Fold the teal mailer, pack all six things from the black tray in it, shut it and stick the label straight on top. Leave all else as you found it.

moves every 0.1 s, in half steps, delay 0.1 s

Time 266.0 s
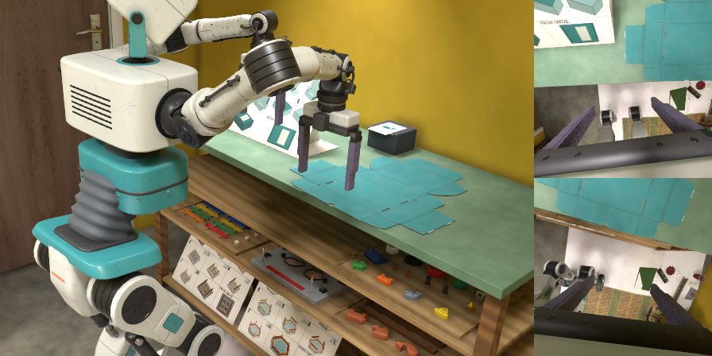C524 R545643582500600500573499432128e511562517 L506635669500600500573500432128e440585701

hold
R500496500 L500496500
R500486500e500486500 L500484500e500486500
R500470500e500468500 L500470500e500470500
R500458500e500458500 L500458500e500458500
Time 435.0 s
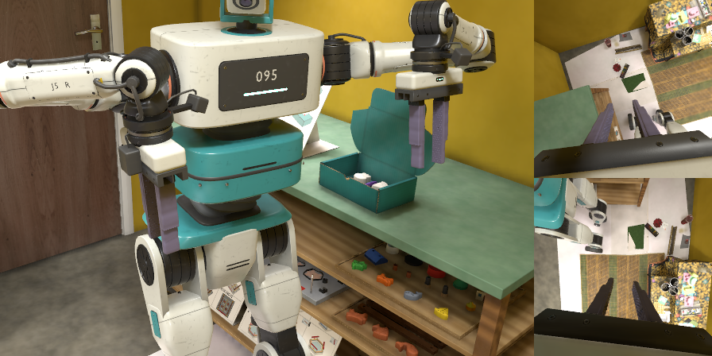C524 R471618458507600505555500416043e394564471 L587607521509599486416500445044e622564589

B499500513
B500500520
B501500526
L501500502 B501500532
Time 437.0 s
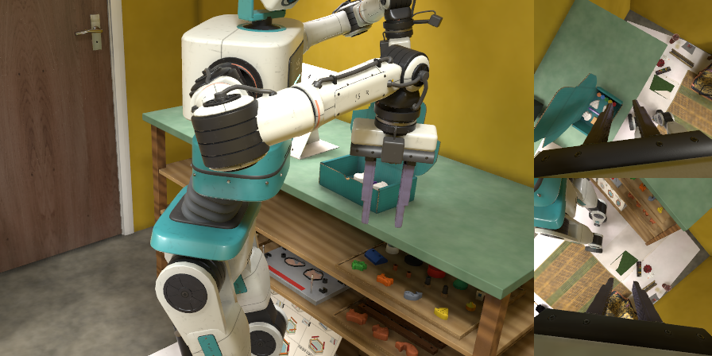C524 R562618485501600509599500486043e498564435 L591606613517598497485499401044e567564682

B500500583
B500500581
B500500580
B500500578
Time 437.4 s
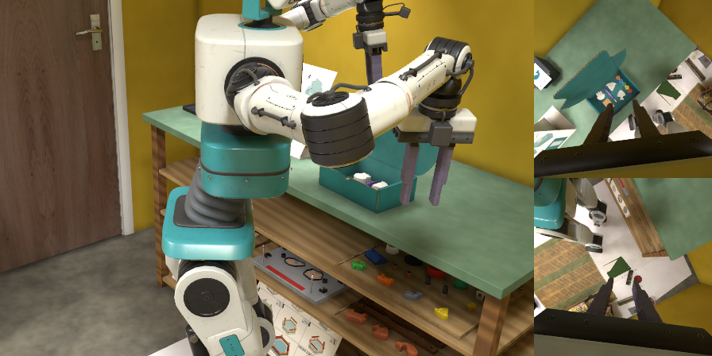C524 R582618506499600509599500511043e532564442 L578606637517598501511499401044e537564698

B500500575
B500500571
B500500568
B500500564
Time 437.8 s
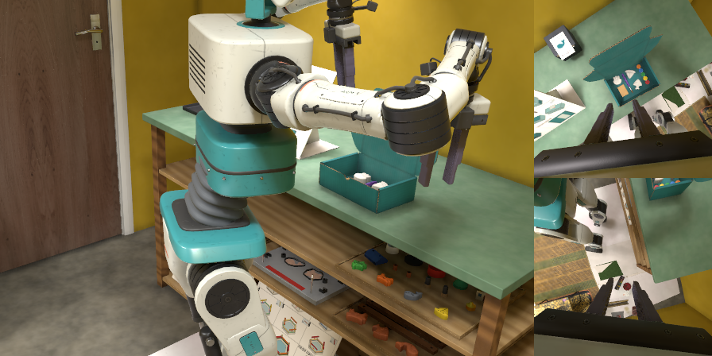C524 R594618529497600508594500533043e561564455 L561606656517598505533499406044e507564706

B500500560
B500500555
B500500550
B500500544
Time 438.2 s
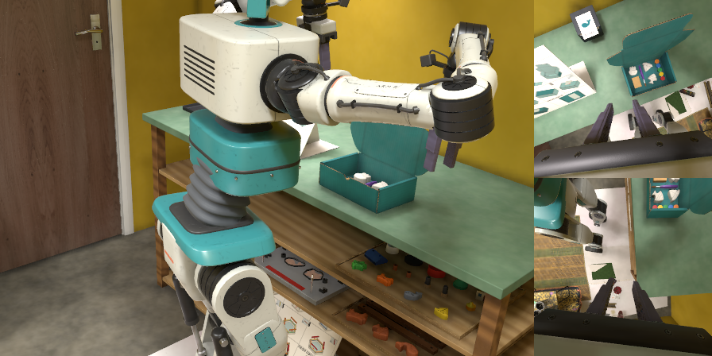C524 R601618551496600507586500551043e585564475 L543606669515598508551499414044e477564707

R501500497 L502500499 B500500538
B500500532
B500500527
B500500521
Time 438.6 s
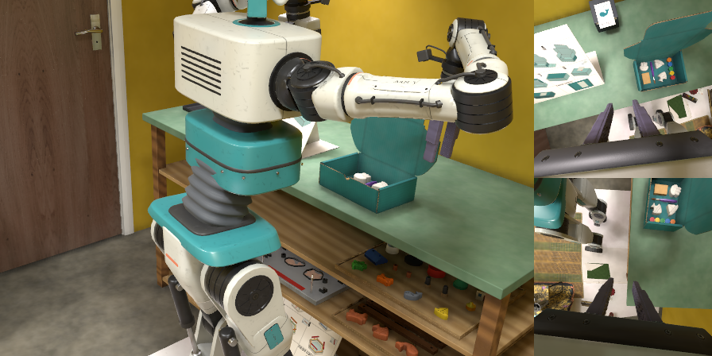C524 R602618561495600507581500559043e593564483 L534606673514598510558499419044e466564706

B500500514
R499500498 L502500499 B500500507
hold
hold
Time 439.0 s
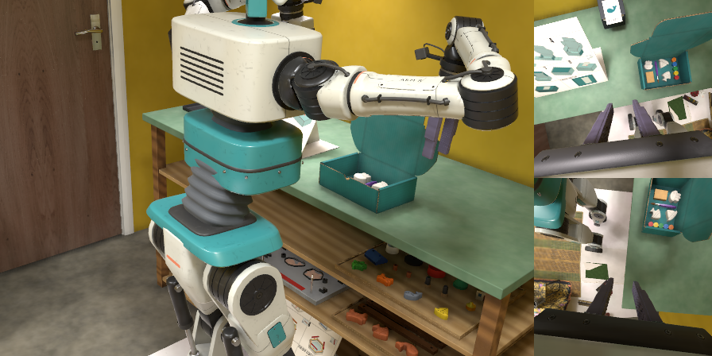C524 R603618565495600507579500562043e597564488 L530606675514598510561500421044e460564705

hold
hold
R506500521 L514504503501512502500
R512500544499500498500 L533508507501528504500
R519500568 L550512513502542506500
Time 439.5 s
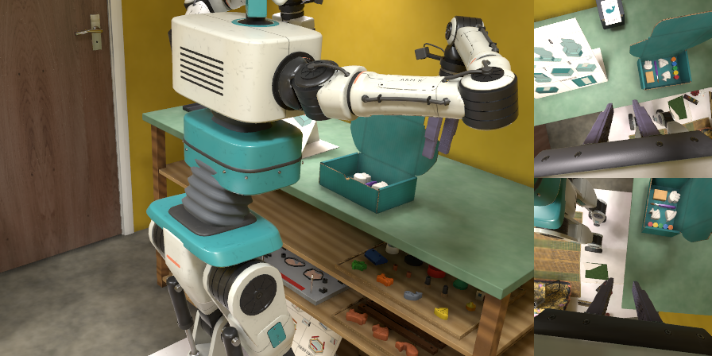C524 R603618567495600507579500561043e598563489 L532606675514599510559500419044e461565705

R523498583499500496500 L559512516502554506500
R523498590499500496500 L564512517502558506500
R526496593499500496500e526468593 L566514516502558506500
R528496592499500496500e520472593 L566514516505560507500
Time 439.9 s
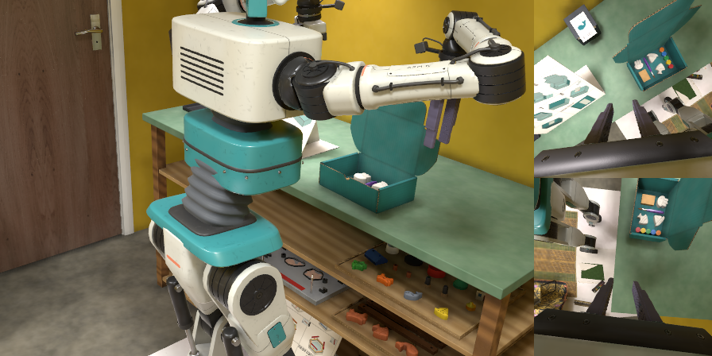C524 R608618584497600505579499562043e605557506 L544609678512599506525503403044e471566704

R529496594500500496500e514480593 L566512518505560507500
R529498594500500496500e508484595 L566510518504560505500
R527498595500500496500 L566512518504560505500
R525498595500500496500 L565512520504560505500
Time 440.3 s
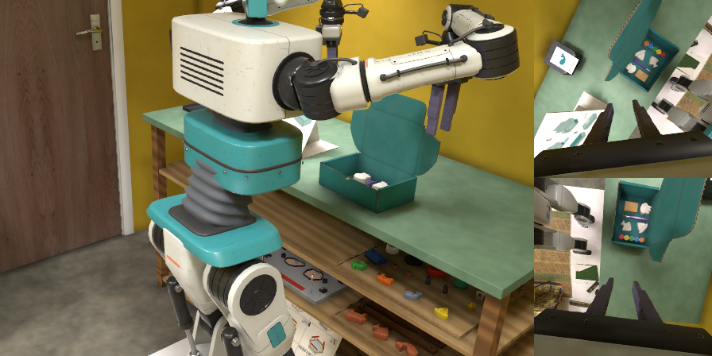C524 R614617604499600504579498562043e609552527 L558612682508600503479505402044e484567701

R526500593500500496500 L565512520502560506500
R525498589500500496500 L563514519502558506500
R525498583500500496500 L559514516504554505500
R520498565500500496500 L547510512505542502500
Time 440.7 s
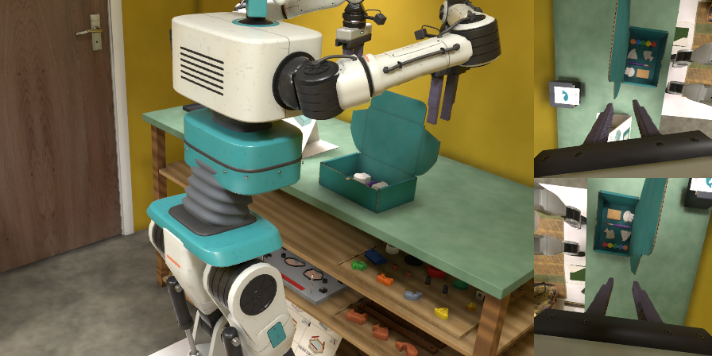C524 R619617625501600503579497562043e607552549 L572615686504600501438503421044e498567696

R516498543 L531504510504528500500e527490481
R510498520 L515500505502514499500
hold
hold
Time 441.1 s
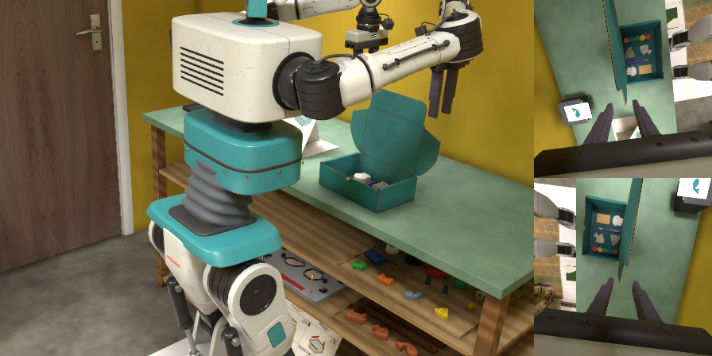C524 R622617635503600502579496562043e604554561 L579616688502600502422503438044e505566691

hold
hold
hold
R498530501e501502504 L499530498
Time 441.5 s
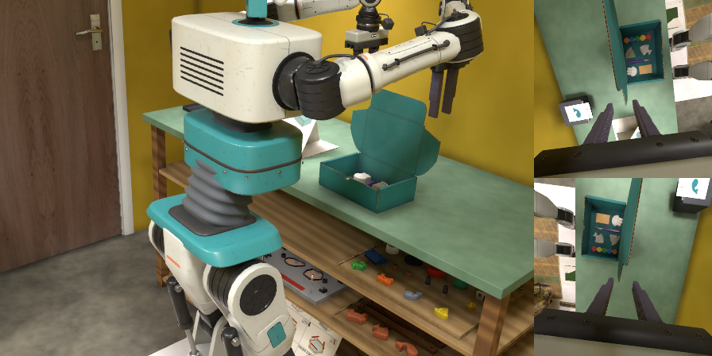C524 R622617635503600503579496562043e604553560 L579616688503600502422504438044e505566691

R496560500e507518497 L499562496
R497574497e511530496 L497576497
R499572496 L494572496
R496562495 L494562496
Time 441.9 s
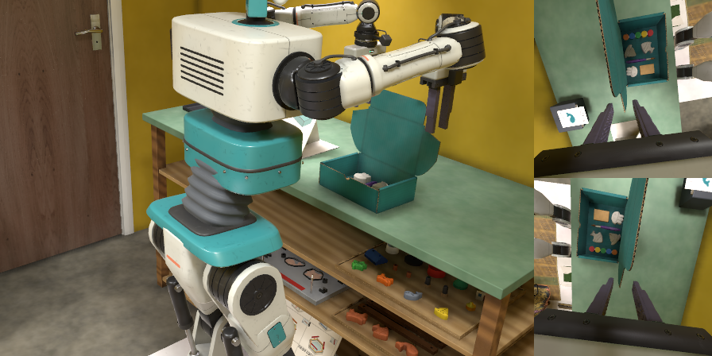C524 R622631634503600503579496562043e606559559 L579631687502600503422504438044e503574693

R495550498 L495550498
R497528499 L497530499
R500510500
hold
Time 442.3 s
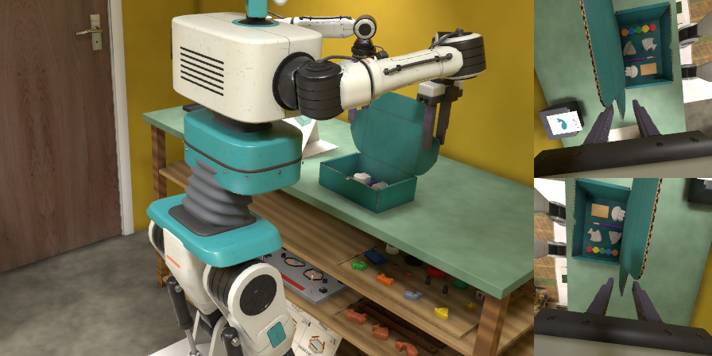C524 R621638634503600503579496562043e606562559 L578638687503600503422504438044e502577694

R500500500500500500460 L500498500500500500460
R500500500498500501460 L500498500500500500460
R500500500498500501460 L500500500500500500460
R498500501500500500460
L500500500500500500472
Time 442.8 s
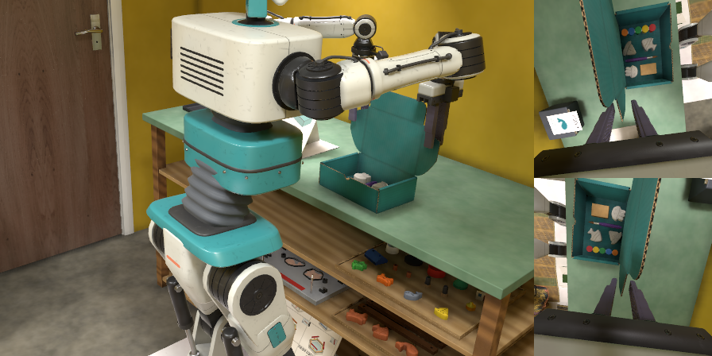C524 R621638634503600502579496562018e606562560 L578638687503600503422504438028e502577694

hold
R502500499
hold
hold
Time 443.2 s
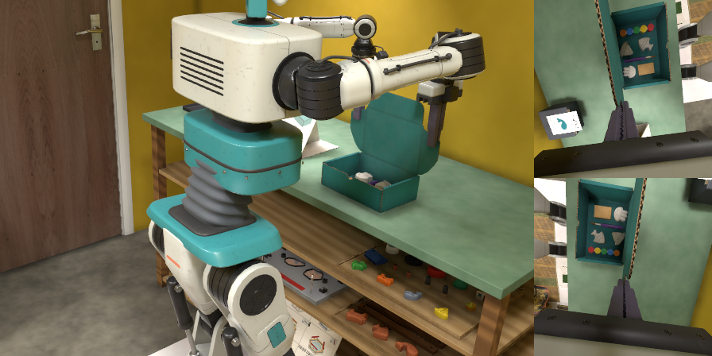C524 R621638634503600502579496562001e606562559 L578638687502600502422503438002e502577693

hold
R487498488502518499500 L487500488501480497500
R472498476505538496500 L474500476502460495500
R468500478507552495500e507478461 L471502474501448491500e467502521
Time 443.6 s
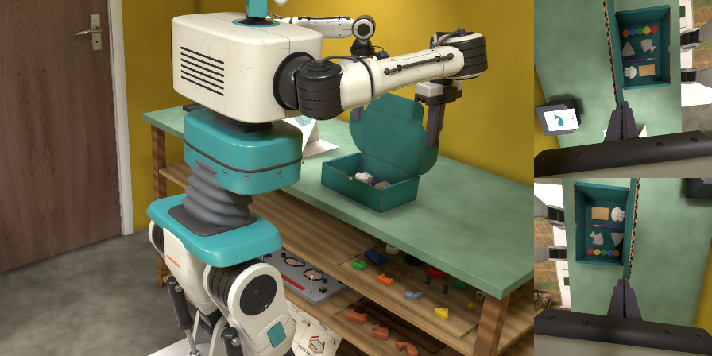C524 R619638632504600503584495554001e607562558 L576638685503600503429505430002e501577694

R471502485509558496500e503478473 L476504477501442491500
R474504488510560498500 L483504478500440489500
R475504490510562498500 L487506477500440489500
R474502495510562498500 L490504478498438488500
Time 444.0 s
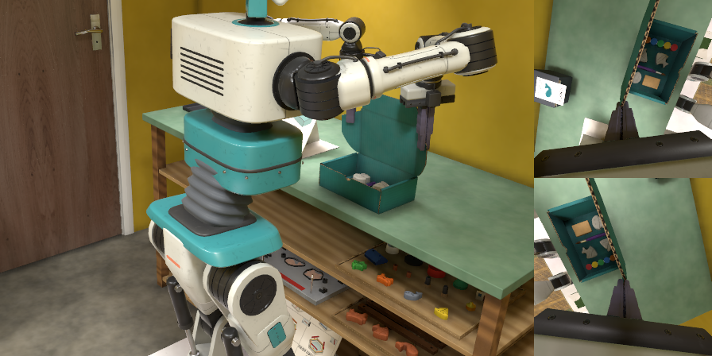C524 R613639629510599508598489514001e608558551 L572638680509599508465511407002e495578698

R476504498511562500500 L492506478496438489500
R477504500511562502500e497488499 L495506476496440489500
R479504501512562504500e496486501 L497504475496440489500
R478504504512560504500 L498504477493440488500
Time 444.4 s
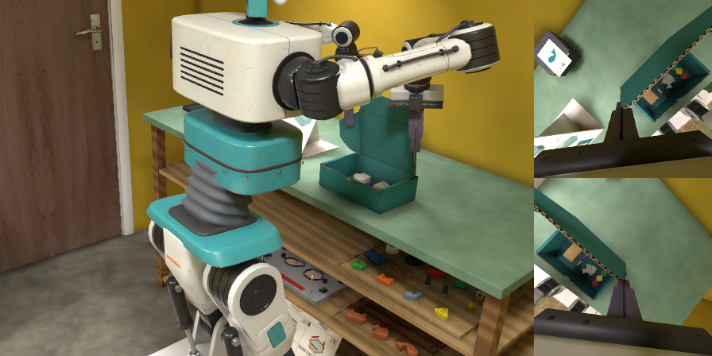C524 R607639629515598512592491461001e608555549 L570639675514598512518509402002e493581698

R479506506513560501500 L500506478494440485500
R479506506515560501500 L500508478494440483500
R477508502519558499500 L498510477497444480500e494508502
R474518493527544486500 L488522474506458470500e484516504
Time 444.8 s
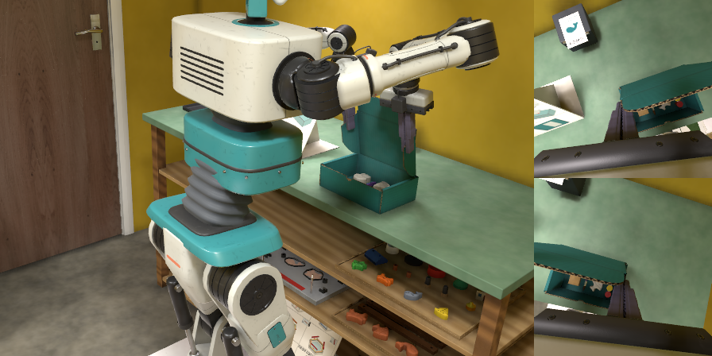C524 R602641630521596516566498425001e607554549 L570641670520596517559502419002e493583698

R470530483534528470500 L479532474521472458500
R470538477535514461500 L472542476528486455500
R474544478534506460500 L470546481533496458500
R481540484529500463500 L475544486531500463500
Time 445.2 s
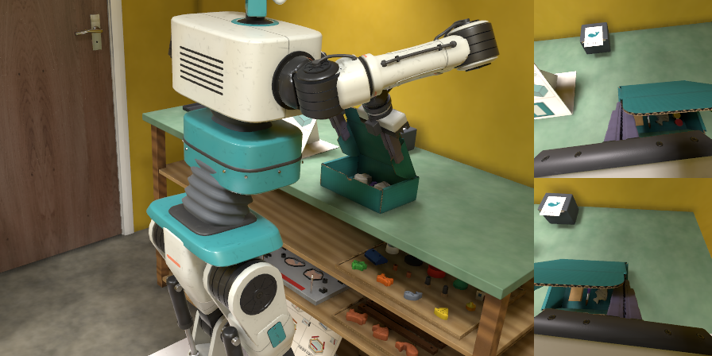C524 R596648626549578538557504418001e608558552 L565648665548579539567495426002e488592699

R485532489523500470500 L481538490524502472500
R490518495513500482500 L487524494513502484500
hold
hold
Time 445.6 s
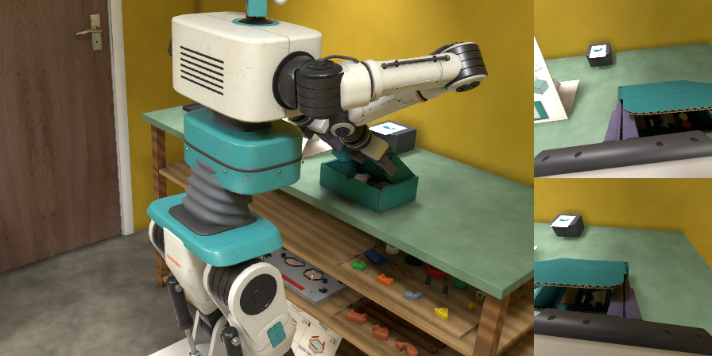C524 R593653624560565547558505419001e607568559 L563652663560565548566494425002e487600697

hold
R501500502501502502514
R501500502501502502512
R502500499498500501500
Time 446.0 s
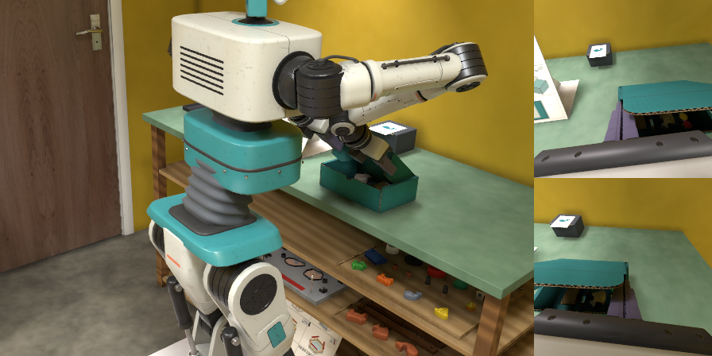C524 R593653625560565547558506419001e607568559 L563652663559565547566494425002e487600697

hold
hold
hold
R498500501499500503500
R489494489489496511500
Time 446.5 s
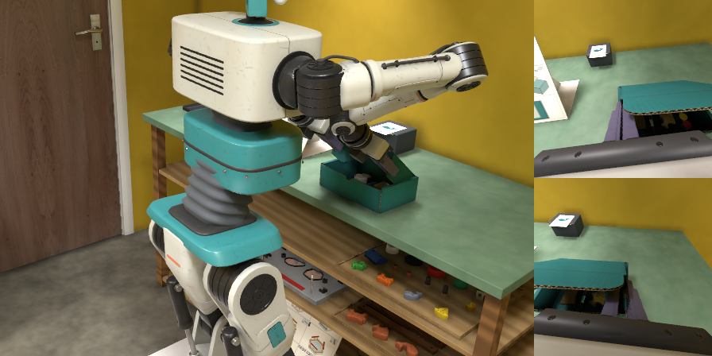C524 R594653624559566546558505419013e607567559 L563652663560565548566494425002e487600697

R478486476476490522500
R469482469471492530500
R467482468471496532500
R487486466478498526500
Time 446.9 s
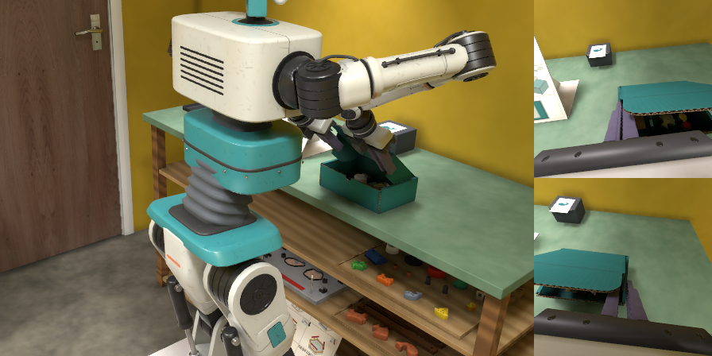C524 R590650620547579538561502421013e608559552 L563652663560565547566494425002e487600697

R514494463485500518514
R519498470498502524500
R509498479511504536500
R504496483518504547500e498522370
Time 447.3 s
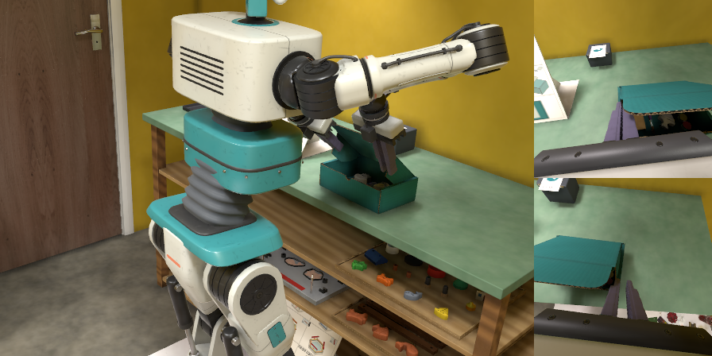C524 R590648612528591531560509421027e610557530 L563652663560565547566494425002e487600697

R504494482521504556500e486530366
R504492482522506560500
R504490482522506560500
R504486483524506559500 L499506503
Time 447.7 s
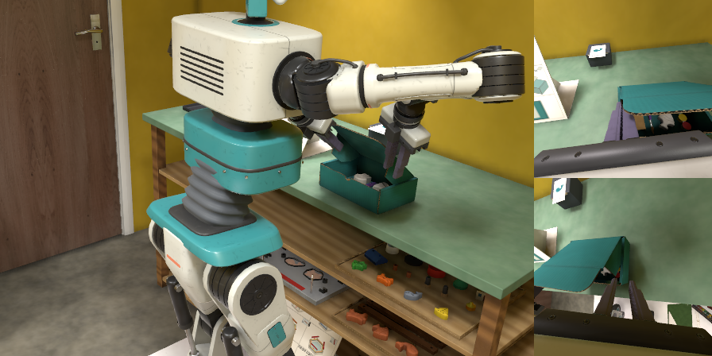C524 R591646608491589545546544423027e606565504 L563652663560565547566494425002e487600697

R504484483524506559500
R502482489524504559500
R498478494524504559500
R497474503524504559500
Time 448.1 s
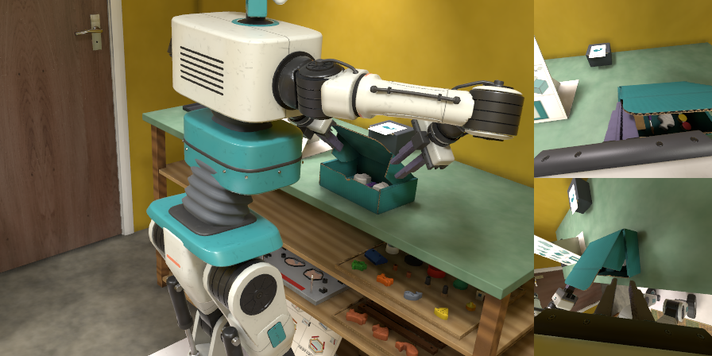C524 R592643605462571559520569430027e602573495 L563652663560565547566494425002e487600697

R495472510524504559500
R494472517522504552500e506544517
R493476520517504541500e500554511
R493480520513504536500e491570505
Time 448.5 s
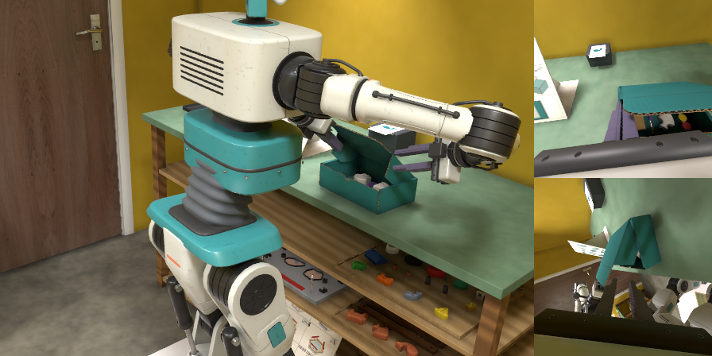C524 R591637607439535571482582445027e603585497 L563652663560565547566494425002e487600697

R492482518513504536500e485580506
R490480519514504537500e479586508
R491478522517504539500e473590512
R480486533513504529500e475578518
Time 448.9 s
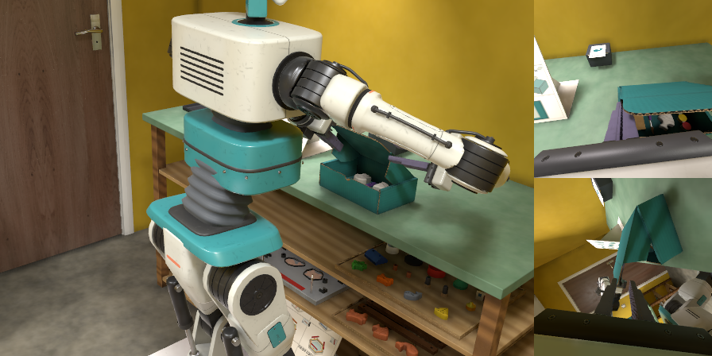C524 R590633611435513575462579453027e600599498 L563652663560565547566494425002e487600697

R464494548505502513500e482558522
R458496554e486548525
R463498548500500500472e485542523
R475500531e489528515
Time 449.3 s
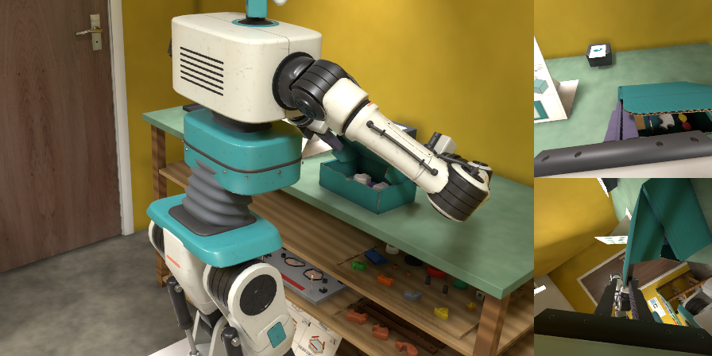C524 R583631620435500576451576457027e596613503 L563652663560565547566494425002e487600697

hold
hold
R500500500
hold
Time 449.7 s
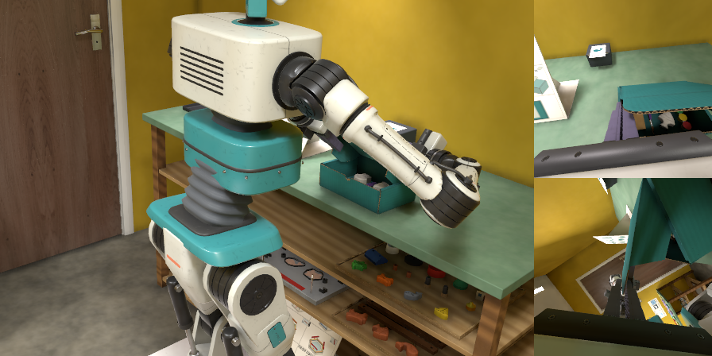C524 R580631624435501576451576457002e594616505 L563652663560565547566494425002e487600697

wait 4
R500498500
hold
hold
L500506500499500503514
L500506500499500503512
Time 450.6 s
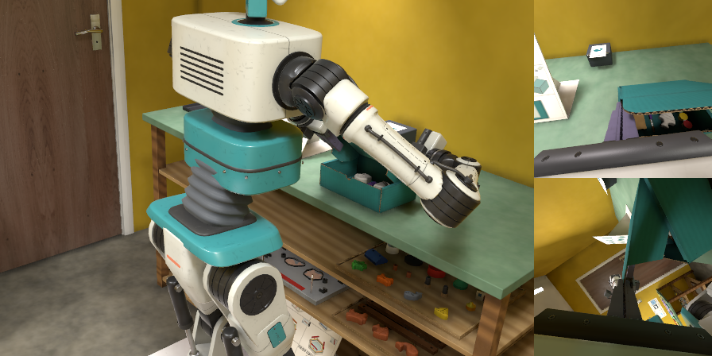C524 R580631624435501576451576457001e594616504 L563652663560565548566494425002e487600697

hold
hold
hold
hold
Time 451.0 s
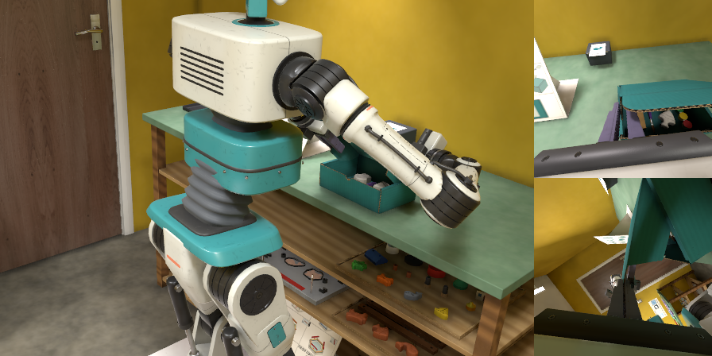C524 R580631624435500576450576458001e594616504 L563653663559566547566494425014e487600697

L495498498498500505500
L481494484490500519500e511482502
L467488470481500530500e516472503
R500500500 L461482465475500535500
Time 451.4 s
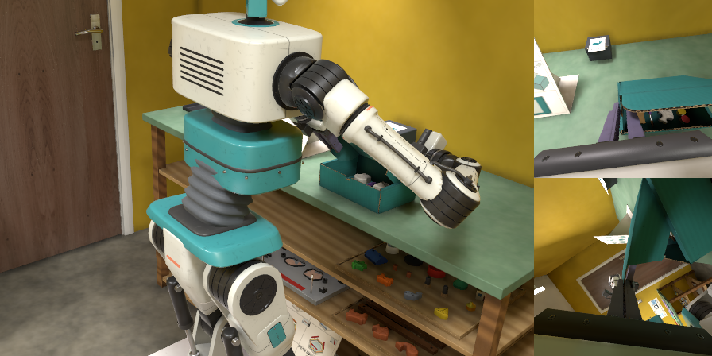C524 R580631624435500576450576458001e594616504 L560652661553573543566497425014e488598697

L460480474474500533500
L461486500481500522500
L469492520489504515540
L483494523497520514540
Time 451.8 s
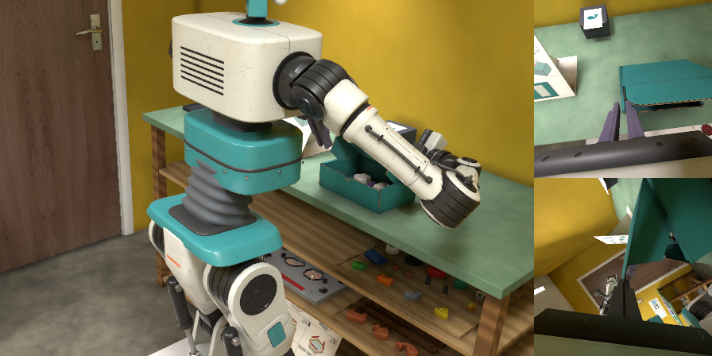C524 R580631624435500576450576458001e594616504 L552649658536588530567498425014e486593699

L496492518499538515540
L498488518500550517540
L497486520503558518534
L496484523503562520500
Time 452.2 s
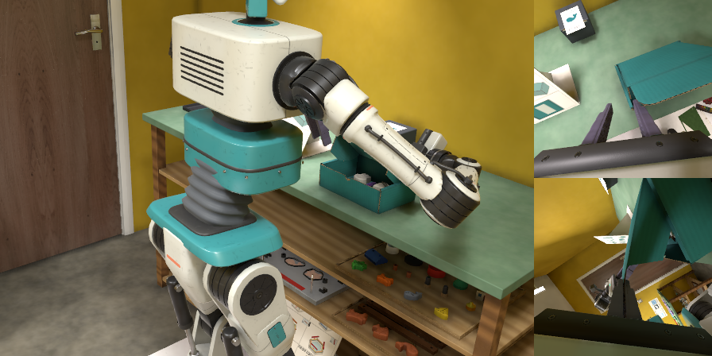C524 R580630624435500576450576458001e594616504 L550646662533593519541505409058e477588703

L495484521501562521500
L496484518501562521500e487470505
L497484514503562520540
L500486504503562520540
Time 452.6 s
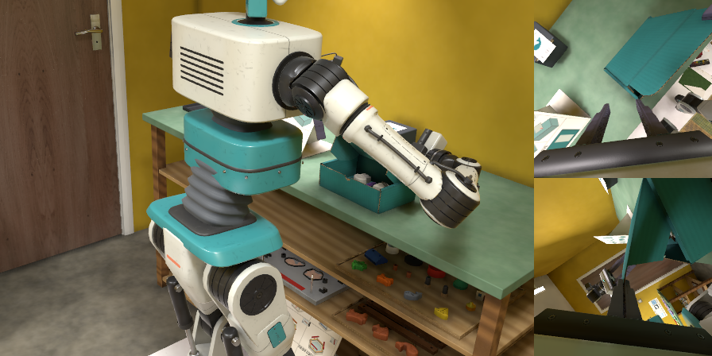C524 R580630624435500576450576458001e594616504 L549643666524597507494509401070e471582705

L502488495503562520539
L506494487503562520500
L510496481503562520500
L511496477503562520500
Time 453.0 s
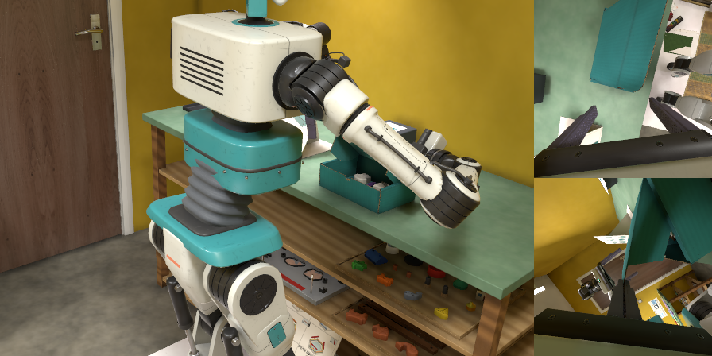C524 R580630624435500576450576458001e594616504 L550641665510599501448506415120e477579704

L521498464503554518500
L549504437502530510500e593492463
L573510411e608498447
L581512403e607504437
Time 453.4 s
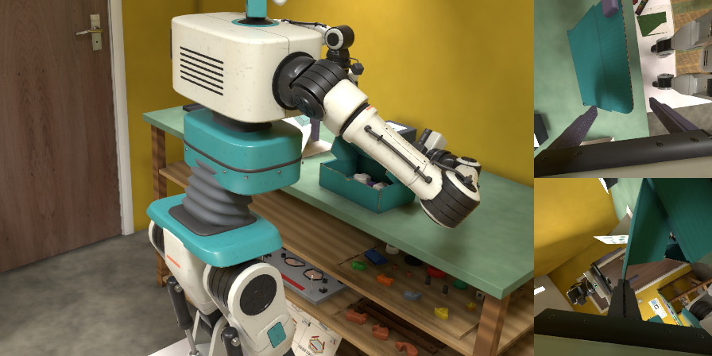C524 R580630624435500576450576458001e594616504 L558641654500600500424500435120e493577698

L572516413500500500500e589508437
L548524441e559512452
L527526469e524514478
L511518489e508508493
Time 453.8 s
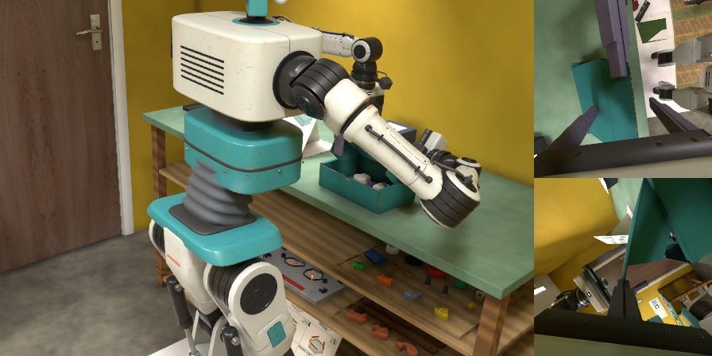C524 R580631624435500576450576458001e594616505 L571645638498600501424499436120e513579685

hold
hold
hold
R497504499511500485500e489514500
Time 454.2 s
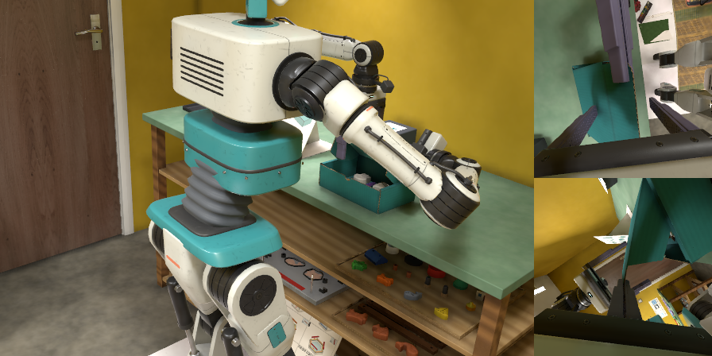C524 R580631624435500576450576458001e594617504 L572646637500600501424501435120e514579684

R496508495525500469500e475532501
R496514495535500457500e469538503 L500504500
R497518497542500448500 L501502502498500501500
R500522500548500441500 L501502502
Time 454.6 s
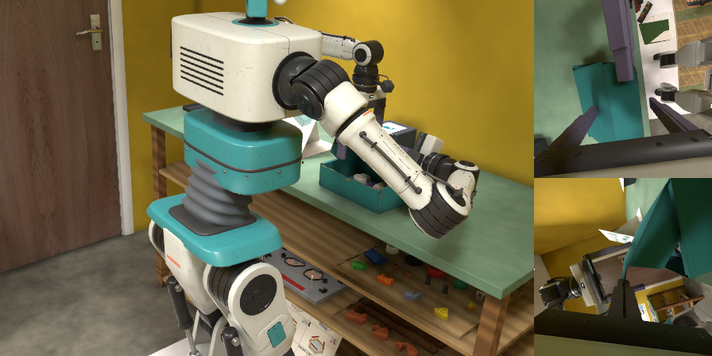C524 R579633623435500576470592474001e590622504 L572646637500600501424501435120e514579684

R503522503552502440500 L501502504
R507520506552502440500 L501500504
R508520510552502440500
R511520511552502438500e486522520
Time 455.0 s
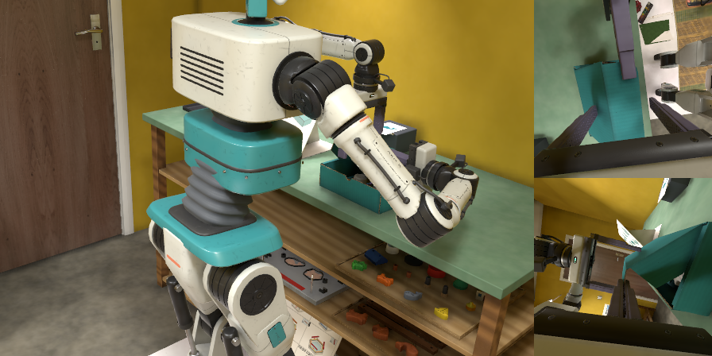C524 R579638623435501576513599511001e585629507 L573646638501600501424501435120e514579684

R511522513552502440500e487520522 L496506500
R513520512548502446500
R513516512542502452500
R512510510533502462500 L497506497
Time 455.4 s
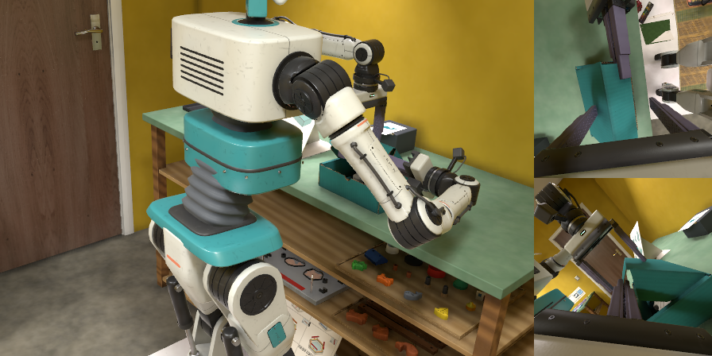C524 R581644625435501576551575543001e582633513 L573646638501600501424501435121e514579684

R510506509526502473500
R507502506516502485500
hold
hold
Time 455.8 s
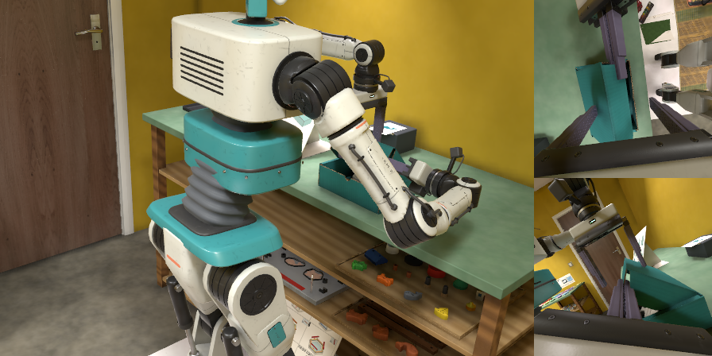C524 R583645626435501576562558552001e581635516 L573646638501600501424501435121e514579684

R501496502500504504500
R497490497485504523500 L496502500
R490482491467502542500
R489474489455502557500e513480465 L495500498
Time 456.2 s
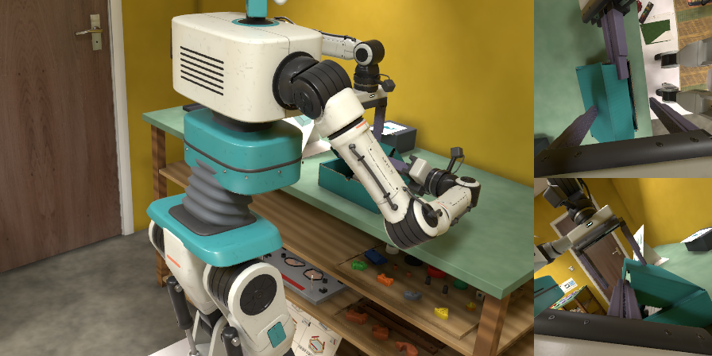C524 R581644625435501576552574543001e582634514 L573646638501600501424501435121e514579684

R489472487448502562500 L495500498
R495470491448502562500 L495498498
R498472494453502556524 L494498500
R499480498466502540500
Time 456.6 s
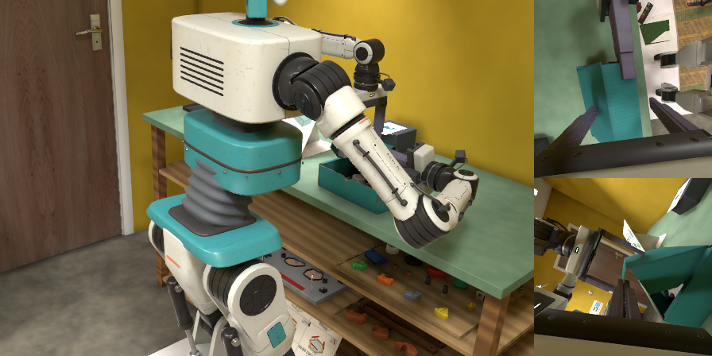C524 R580638623435501576518597514001e584630509 L573645638501600501424501435121e514579684

R501490497481502522500 L496500500
R502496499491500510500 L497500499
R505500496
R518502478
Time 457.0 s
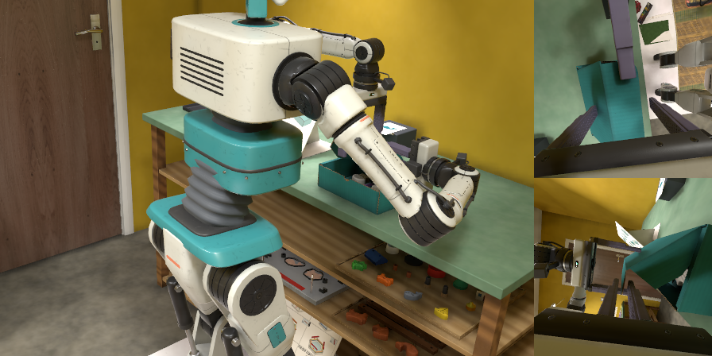C524 R580636623435501576503600502025e586628507 L573645638500600501424500435120e514579684

R537504461498502501524
R556506462496502495500e516474485
R570510476489502487500e529468502
R585516515477504472500e546462532
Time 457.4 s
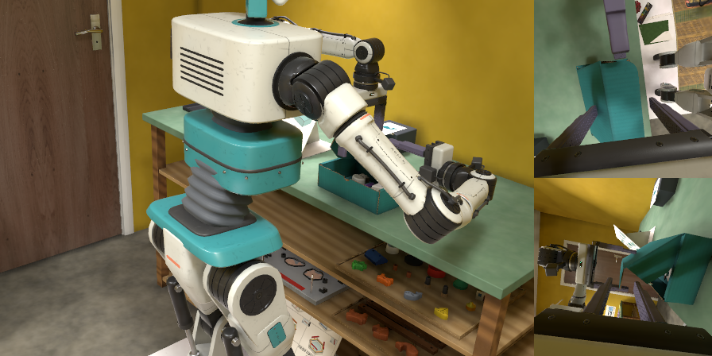C524 R589637616436504577506600499049e588625504 L573645638500600500424500435120e514579684

R595524554466506459500
R590536580459508453500 L497500499496500506500
R572548589459508453500 L497498497491500510500
R551560596461508453500 L497498497488500513500
